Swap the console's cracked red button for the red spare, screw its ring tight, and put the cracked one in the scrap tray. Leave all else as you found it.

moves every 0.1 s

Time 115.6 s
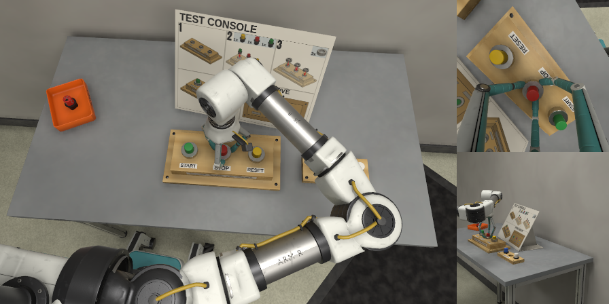C568 R496704332500600500404500473040t500474698i526507698m481519698e562646273

Rt500499500i501500500m500501500
Rt500499500i501501500m499501500
Rt500499500i501501500m499501500
Rt500499500i501502500m498500500
Rt500495500i505505500m494501500
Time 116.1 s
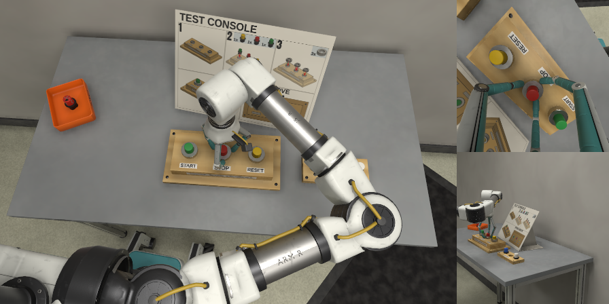C568 R496704332500600500404500474046t500471698i528508699m479521699e562646274

Rt500486501i509510501m487502501
Rt500486501i509511501m487502501
R499498500t500492501m490501501
Ri502504500
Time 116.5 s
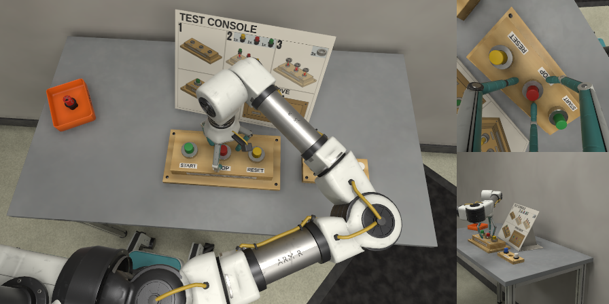C568 R496704332500600500403500474072t500457699i537519700m464523700e562646274

Ri500502500m498499500
hold
R498498499
R498496499
R498489499
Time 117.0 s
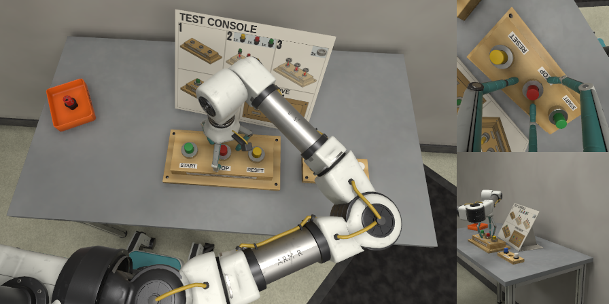C568 R496703332500600500403500474074t500457699i537521700m463522700e562645274

R499479499
R499467498
R499457496
R498448492
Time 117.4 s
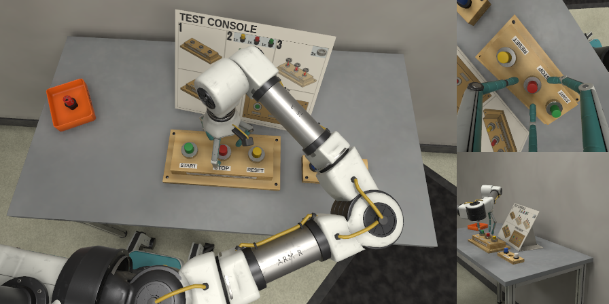C568 R496696331499600500403499474074t500457699i537521700m463522700e561643275

R498442489e498480502
R498442485e498473498
R498446484e499472495
R498454484e499472493
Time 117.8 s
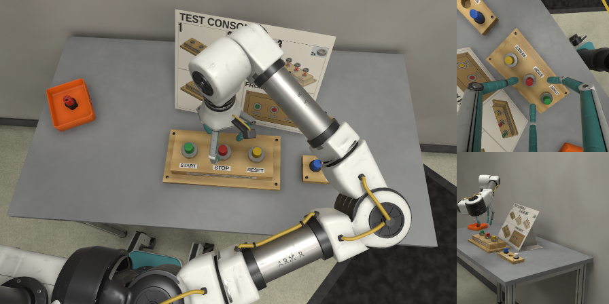C568 R496676327500600501403500474074t500457699i537521700m463522700e561635275

R498463485e500477492
R498475490e500483494
hold
hold
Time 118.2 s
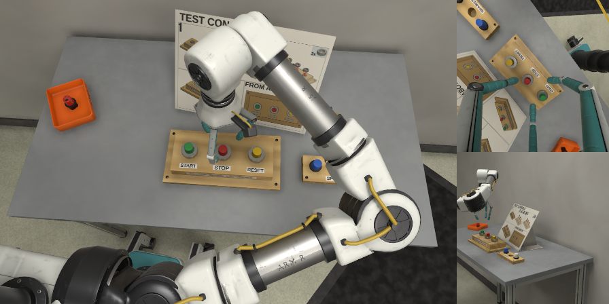C568 R496669324500600500403500474074t500457699i537521700m463522700e560629273

hold
hold
hold
hold
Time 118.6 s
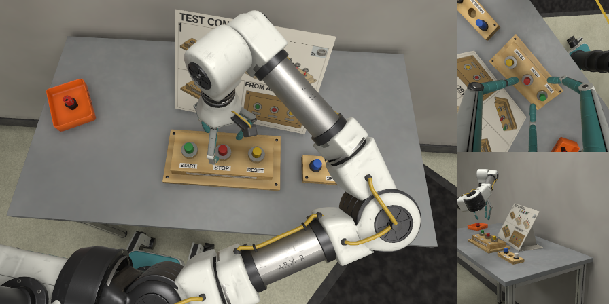C568 R496669324500600500403500474074t500457699i537521700m463522700e560629273

hold
hold
hold
hold
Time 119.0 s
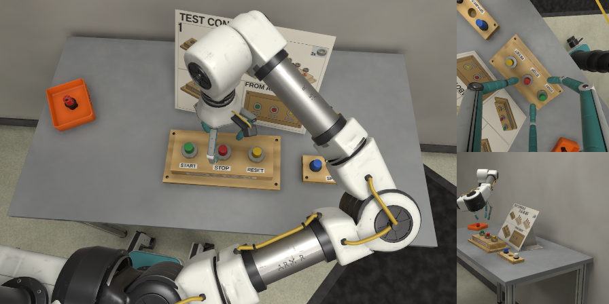C568 R496669324500600500403500474074t500457699i537521700m463522700e560629273

done
